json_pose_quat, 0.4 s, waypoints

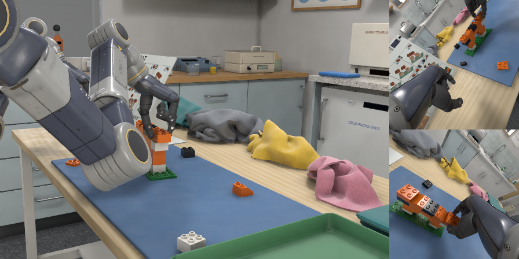R 476 55 115, 1 -2 -100, 99 -13 1, 15, tips 14 26 125, 15 68 126, 6 45 63, -10 42 56, -22 42 51. L 377 391 122, 0 -1 -100, -86 51 -1, 25, tips 15 -19 124, 15 -75 125, 6 -44 74, -10 -40 66, -21 -39 59. Base. Camera 44 -829 338, 50 84 -22, 86 -51 2
{"right": {"position": [0.476, 0.055, 0.115], "rotation": [0.008, 0.750, 0.661, -0.002], "gripper": 0.015, "thumb": [0.014, 0.026, 0.125], "index": [0.015, 0.068, 0.126], "middle": [0.006, 0.045, 0.063], "ring": [-0.010, 0.042, 0.056], "little": [-0.022, 0.042, 0.051]}, "left": {"position": [0.377, 0.391, 0.122], "rotation": [0.001, -0.497, 0.868, -0.003], "gripper": 0.025, "thumb": [0.015, -0.019, 0.124], "index": [0.015, -0.075, 0.125], "middle": [0.006, -0.044, 0.074], "ring": [-0.010, -0.040, 0.066], "little": [-0.021, -0.039, 0.059]}, "base": [0.000, 0.000, 0.000]}

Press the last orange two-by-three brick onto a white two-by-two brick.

{"right": {"position": [0.476, 0.054, 0.112], "gripper": 0.001, "thumb": [0.014, 0.029, 0.124], "index": [0.015, 0.065, 0.125], "ring": [-0.011, 0.042, 0.057], "little": [-0.021, 0.041, 0.051]}, "left": {"position": [0.378, 0.391, 0.122], "thumb": [0.016, -0.019, 0.124]}}
